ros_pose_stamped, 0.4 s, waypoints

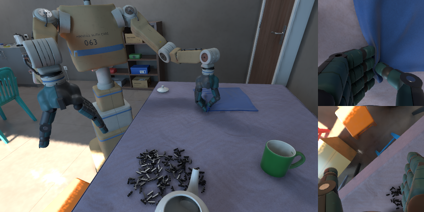R 646 -262 154, 0 0 -100, 0 100 0, 156, tips 0 -96 181, 43 93 184, 14 93 184, -14 93 184, -43 93 184. L 623 391 30, -1 -3 -100, 64 77 -3, 0, tips 0 24 178, 43 -2 182, 14 -2 182, -14 -2 182, -43 -1 182. Camera 1206 -224 490, -77 42 -49, 51 86 -7
right_pose: {position: {x: 0.6458, y: -0.2617, z: 0.1537}, orientation: {x: -0.001, y: -1.000, z: 0.001, w: 0.000}}
right_gripper: {position: 0.1564}
right_thumb: {thumb_x: 0.0000, thumb_y: -0.0958, thumb_z: 0.1806}
right_index: {index_x: 0.0427, index_y: 0.0929, index_z: 0.1837}
right_middle: {middle_x: 0.0142, middle_y: 0.0929, middle_z: 0.1837}
right_ring: {ring_x: -0.0142, ring_y: 0.0929, ring_z: 0.1837}
right_little: {little_x: -0.0427, little_y: 0.0929, little_z: 0.1837}
left_pose: {position: {x: 0.6235, y: 0.3913, z: 0.0304}, orientation: {x: 0.342, y: 0.940, z: -0.014, w: 0.000}}
left_gripper: {position: 0.0000}
left_thumb: {thumb_x: 0.0000, thumb_y: 0.0239, thumb_z: 0.1780}
left_index: {index_x: 0.0427, index_y: -0.0015, index_z: 0.1819}
left_middle: {middle_x: 0.0142, middle_y: -0.0015, middle_z: 0.1819}
left_ring: {ring_x: -0.0142, ring_y: -0.0015, ring_z: 0.1819}
left_little: {little_x: -0.0427, little_y: -0.0015, little_z: 0.1819}

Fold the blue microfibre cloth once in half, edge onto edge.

right_pose: {position: {x: 0.6461, y: -0.2616, z: 0.1535}, orientation: {x: -0.001, y: -1.000, z: 0.001, w: 0.000}}
left_pose: {position: {x: 0.6216, y: 0.3902, z: 0.0331}, orientation: {x: 0.342, y: 0.940, z: -0.014, w: 0.000}}
left_thumb: {thumb_x: 0.0000, thumb_y: 0.0091, thumb_z: 0.1731}
left_index: {index_x: 0.0427, index_y: 0.0044, index_z: 0.1798}
left_middle: {middle_x: 0.0142, middle_y: 0.0043, middle_z: 0.1798}
left_ring: {ring_x: -0.0142, ring_y: 0.0043, ring_z: 0.1798}
left_little: {little_x: -0.0427, little_y: 0.0044, little_z: 0.1798}
